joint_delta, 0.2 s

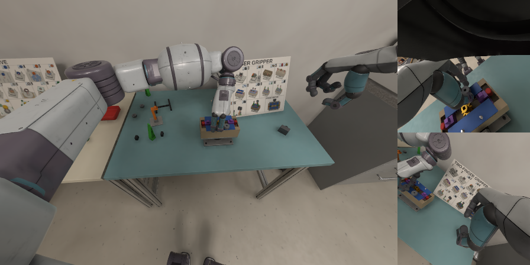R joints 124 77 -84 125 84 -67 25, 614 -299 299, 0 0 -100, 90 43 0, 13, tips 24 34 133, 26 82 135, 9 54 93. L joints 106 25 -85 91 118 -104 -105, 605 9 128, -3 0 -100, 100 8 -3, 16, tips 32 -38 153, 34 -80 156, 8 -67 151. Torso joints 458. Base. Head 11 51. Camera 202 12 561, 62 12 -77, 18 -98 0

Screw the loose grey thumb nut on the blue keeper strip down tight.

R501499500501499499502501t500500500i499501500m500500500 L501505500505500497498503t498502500i500498500m500496500 B500500500
